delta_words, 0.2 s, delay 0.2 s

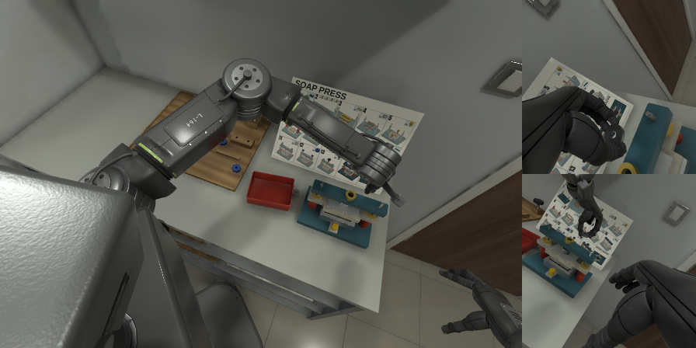R 376 503 51, -21 96 19, 31 -12 94, 81, tips 13 -10 103, 18 89 104, 3 90 105, -11 90 102, -24 88 86. L 321 549 326, -1 100 1, -79 -1 -61, 21, tips 13 -22 104, 20 -54 105, 5 -56 105, -8 -36 47, -18 -35 43. Base. Camera 753, 3 83 55, 100 -4 0

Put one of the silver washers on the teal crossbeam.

R right 0t500500500 L right 38 down 20 near 31 cw 5 close 15t501487497i499507498m500505498r500501500l501501501 B500500500
